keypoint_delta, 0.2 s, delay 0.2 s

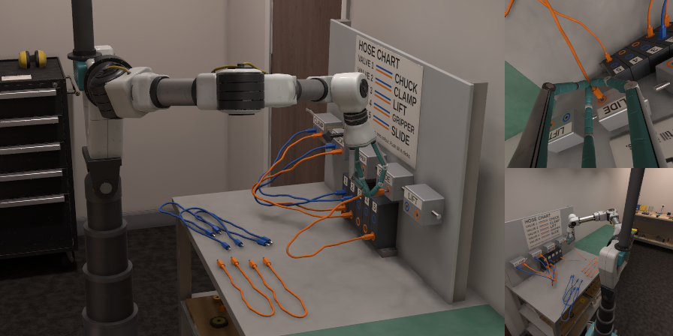R 309 806 2015, 22 97 6, 69 -20 70, 2, tips 0 -5 199, 9 4 197, -5 3 198. Base. Camera 1025, 0 34 94, 100 -1 0

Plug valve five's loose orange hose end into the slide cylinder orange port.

R505505500504498503497500497t500504499i486494494m505498498 B500500500
